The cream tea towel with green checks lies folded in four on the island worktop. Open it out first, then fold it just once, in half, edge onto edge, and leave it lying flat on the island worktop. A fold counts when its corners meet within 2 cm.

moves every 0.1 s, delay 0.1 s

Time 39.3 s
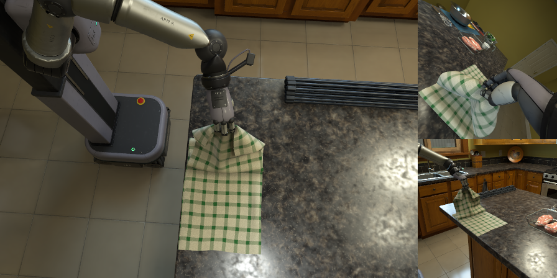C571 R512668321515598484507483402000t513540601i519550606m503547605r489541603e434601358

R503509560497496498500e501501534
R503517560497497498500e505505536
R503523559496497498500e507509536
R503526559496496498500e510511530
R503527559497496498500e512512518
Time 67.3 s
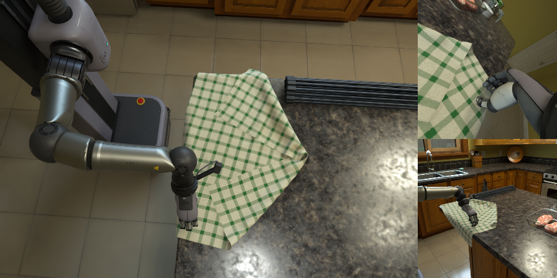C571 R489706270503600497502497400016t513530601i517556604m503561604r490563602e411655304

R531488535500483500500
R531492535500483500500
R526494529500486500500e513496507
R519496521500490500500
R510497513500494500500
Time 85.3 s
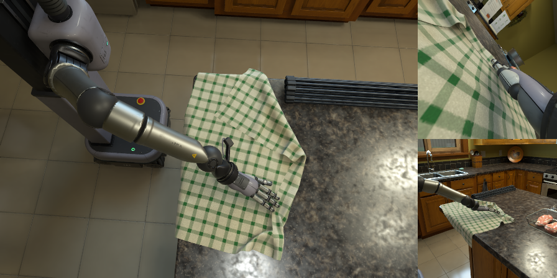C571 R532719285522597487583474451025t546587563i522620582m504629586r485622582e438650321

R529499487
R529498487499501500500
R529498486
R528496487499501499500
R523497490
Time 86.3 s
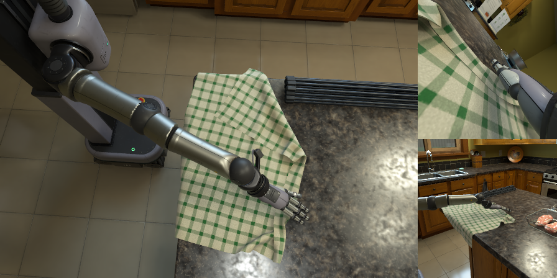C571 R551719277522597486583474450025t546587563i522620582m504629586r485622581e456684330

R499498501
hold
hold
R497491503500500501500e490476483
R492486505501500502500e481459474
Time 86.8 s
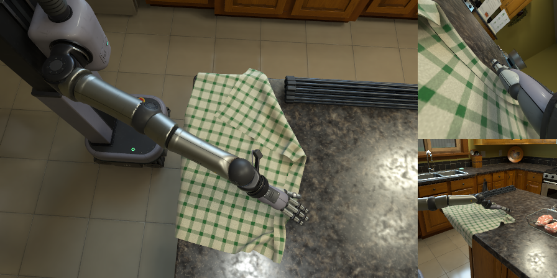C571 R551719277523596486583474450025t546587563i522620582m504629586r485622581e457685331

R483484507
R474488510
R468492512
R462496516501499501500
R454499520
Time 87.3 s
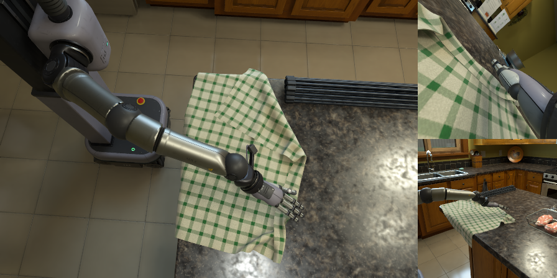C571 R545714279521597486583475450025t546587563i522620582m504629586r485622581e446665321

R452503520e465452498
R457509517501499501500
R469514512
R482515508
R491512505
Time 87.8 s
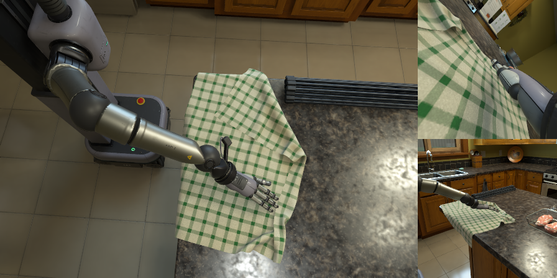C571 R528716286521597487584475451025t546587563i522620582m504629586r485622581e434647320

hold
hold
hold
hold
hold
R500500501
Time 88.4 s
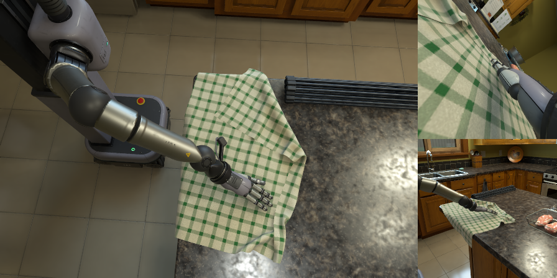C571 R526719286520597488584476451025t546587563i522620582m504629586r485622581e434646322

R500501501
R500501501
R500501501
R499502501
R499502501
R499502501
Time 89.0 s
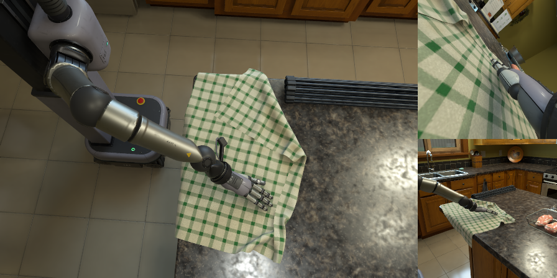C571 R526720286520597488584476451025t546587563i522620582m504629586r485622581e435646322

R499502501
R499502501
R499502501
R500502501
R500502501500500499500
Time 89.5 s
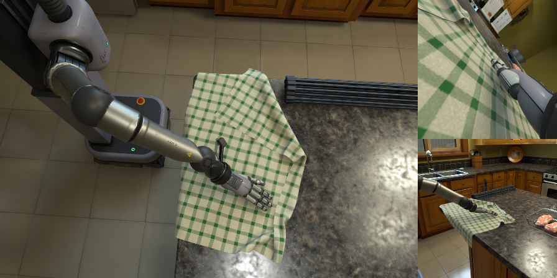C571 R526721287520597488584476451025t546587563i522620582m504629586r485622581e435646322

R500502501
Rm500499501
hold
R499500501
Rm500498502
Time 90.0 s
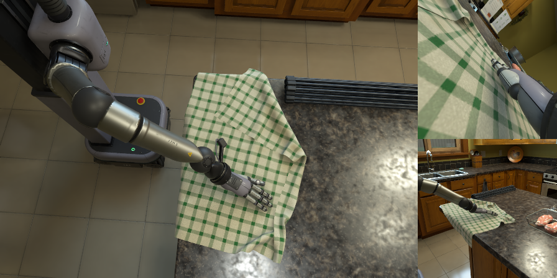C571 R526722286522597488584475451025t546587563i522621581m504630584r485622581e435647321

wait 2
Rm500498503
R500499501
R501498501
R505497499
R512498496
R519499493m500498502
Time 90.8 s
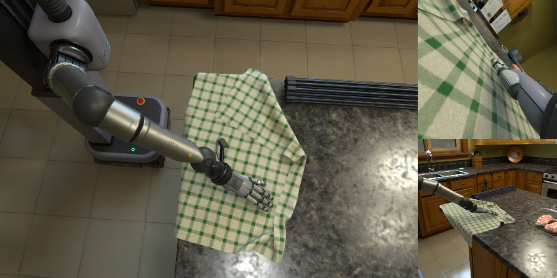C571 R527721286521597488584475451025t546587563i522621581m504629586r485622581e436647322

R523499492
R523500490m500499501
R523500490
R523500490
R524500490m500499500
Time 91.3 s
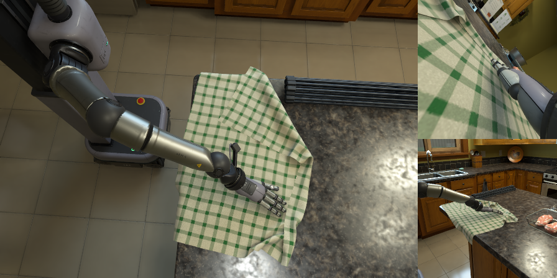C571 R537721282521597488584475451024t546587563i522621581m504628587r485622581e440656319

R524500490
R524499490m499500500
R521499491m500501500
R518499492
R514499494
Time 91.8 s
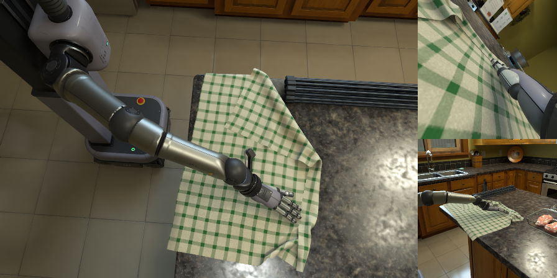C571 R547721278521597488584476451025t546587563i522621581m503629586r485622581e448671321

R507501497e523542528
R502502499m500500499e514528520
Rm500500499e506514510
R498500500m500499500
Rm500499501
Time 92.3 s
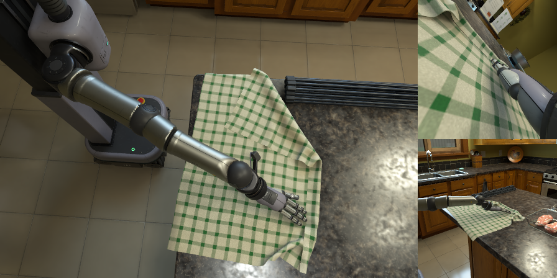C571 R550722276521597488584476451025t546587563i522621581m504630584r485622581e456685329

Rm500499502
hold
Rm499498502
Rm499498502
Rm499498502
Rm500498503
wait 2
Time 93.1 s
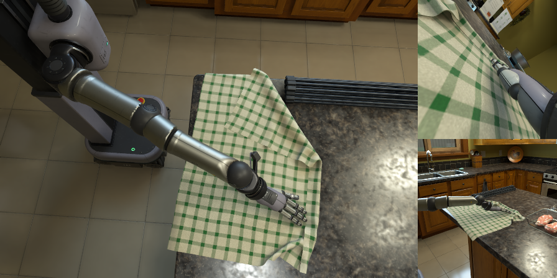C571 R550722276521597488584475451025t546587563i522621581m504630585r485622581e456685330

R499498501m500497503
R499492502e493485490
R497484504
R491474510501504501500
R484468517502507502500m500501499
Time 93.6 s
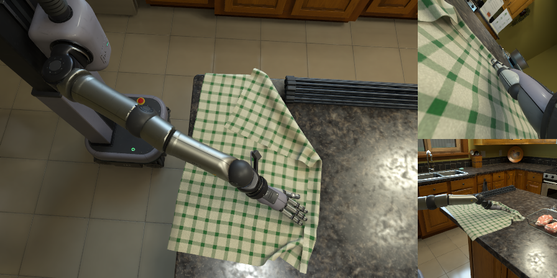C571 R550719277521597488584475451024t546587563i522621581m504627588r485622581e454681327

R476466526503513503500m500502498
R469467534504517504500e474434500
R464469538505521505500
R462471539505522505500
R465477537505523504500
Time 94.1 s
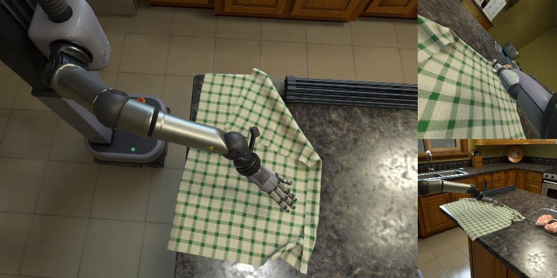C571 R539706289514598489573482434025t546587563i522621581m504629586r485622581e444655324

R468484534505523503500
R472491530505524502500
R474495528505524502500
R475497527505523502500
R475498527505523502500
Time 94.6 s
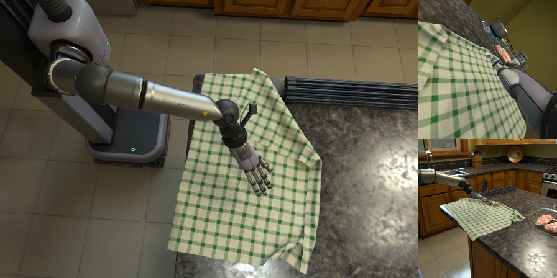C571 R527701301508599492547489412025t546587563i522621581m504629586r485622581e439640332

R476498526504522502500
R477499524504522502500e499492513
R480499520503518502500
R485499516503514501500
R490499510502508501500
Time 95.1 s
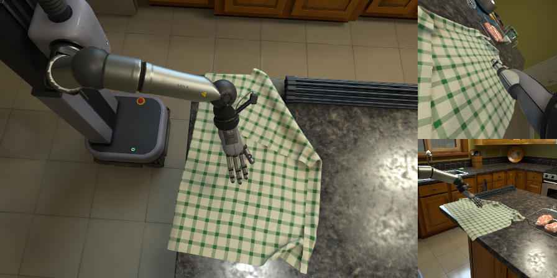C571 R517700311504600496519495402025t546587563i522621581m504629586r485622581e438635339

R495499506
hold
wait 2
Rt501500500
Rt512490506i499495506m500497503r500499501
Rt519467520i497484515m500489510r501493507
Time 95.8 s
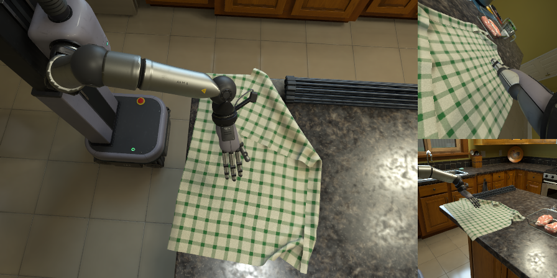C571 R516700312504600498514497401025t547587563i522621582m504629586r485622581e438634340

Rt508442535i496476519m500475517r502485513
Rt477424537i496476516m500471515r504474518
Rt451428524i498481510m500472510r503480513
Rr502485508
Rt473475499r501491503
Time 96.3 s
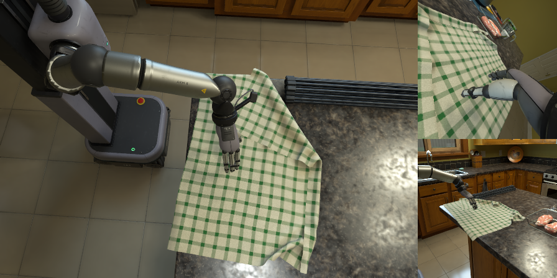C571 R516700312504600498514497401076t532505606i518592603m504595605r489598600e438634340

Rt489491497
Rt495500500i500498501m500498500r500496501
R499502501500502500500t497505501i500491501m500494500r500494500
R498507502500503500500t499506501i500492501r500494500
R498514503500504500500m500495500r500495500
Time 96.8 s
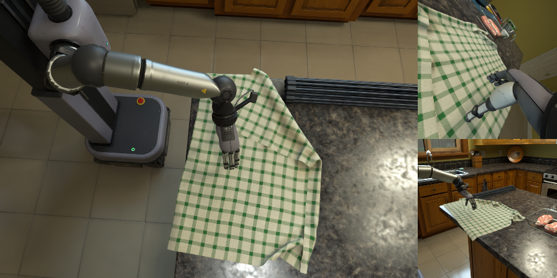C571 R516701312504600498513497401080t513493604i518584605m504587605r489588602e438634340

R498520503m500495500r500495500
R498521502500502499500
R498517501t500497500i500499500m499500500
R498511501t500509502i500492501m500497500
Rt500501499i499500500m500499500
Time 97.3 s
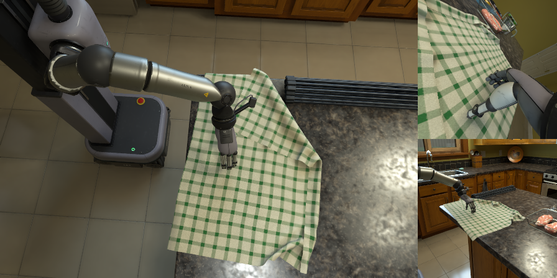C571 R515708313504600498510497401073t513496605i518580605m503582605r490582602e440636341

Rt500511502i500494501m500496500
Rt501523500i499488500m500492500
Rt500501500i500499500m500499500
Rt500509499i500497500m500497500
Rt499485498i501511499m500505500
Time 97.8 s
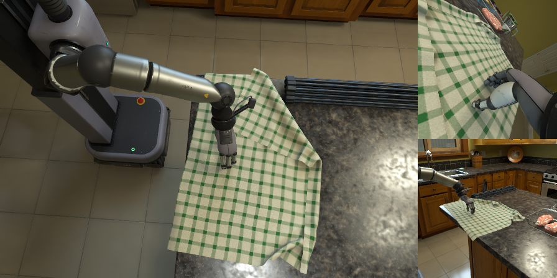C571 R515709313504600498510497401050t513511607i517571606m504576605r490581602e440636341

R500500501
R500502501
R500504501i500503500
R499504501
R499504501
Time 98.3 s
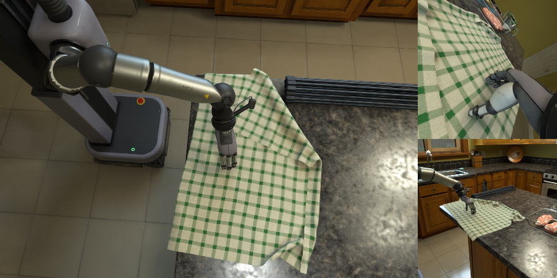C571 R515710313504600498510497401069t512499605i518581605m504580605r490581602e441637341

R499504501
R499505501
R500499501
Rt500499499
R500499501
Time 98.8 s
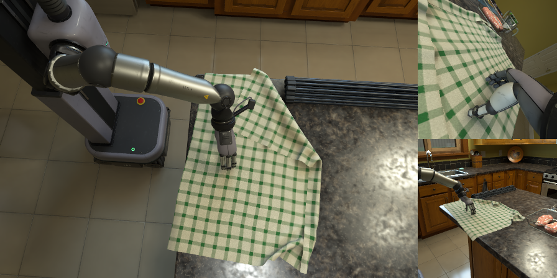C571 R515711313504600498510498400069t513499605i518581606m504581605r490581602e441637341

hold
hold
hold
R498499501
R495500499t500500501
R491500497500499500500
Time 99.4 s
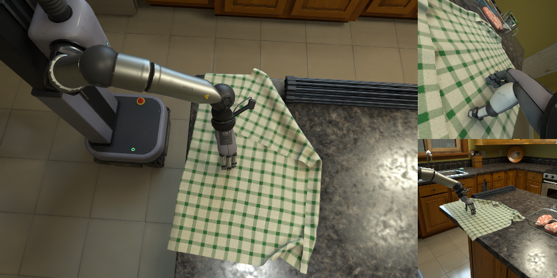C571 R515711313504600498510497401070t512498604i518581606m504581605r490581602e441637341

R485501493
R480501490500498501500
R477501489500497501500t499502500
R477501489
R476501489499497500500t499503500
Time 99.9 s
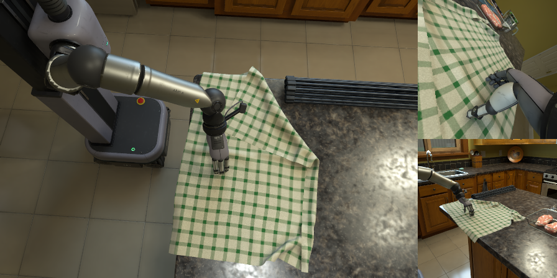C571 R508711309504600498512498401072t514496605i518581606m504581605r490581602e436634339

R477501489499497500500t498503500
R476501489
R478501489499498501500
R482501491499498501500
R487501494
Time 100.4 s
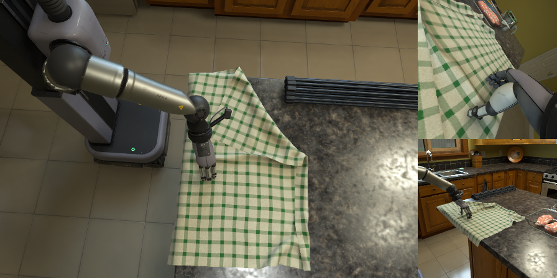C571 R499711305504600498516498401070t513498604i518581606m504581605r490581602e429630336

Rt498502500
hold
hold
R499501500500500500500t497502500
hold
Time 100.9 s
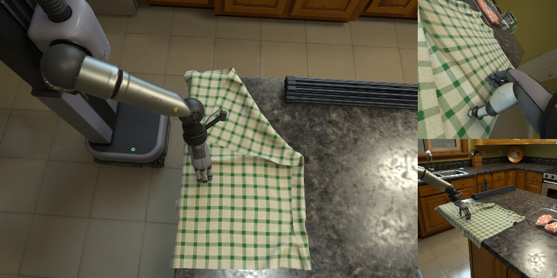C571 R497711304504600498517497401070t513498604i518581606m504581605r490581602e426629336

hold
Rt498501501
R500501501
hold
hold
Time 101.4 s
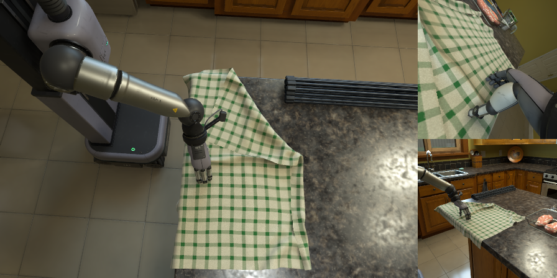C571 R497711303504600498517498401069t512499605i518581606m504581605r490581602e426629335

Rt499500500
hold
Rt499500499
hold
Rt499499499
hold
hold
Rt500499500
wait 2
R500494501
R500489502499499500500t500506500i500497500m500496500r500495500
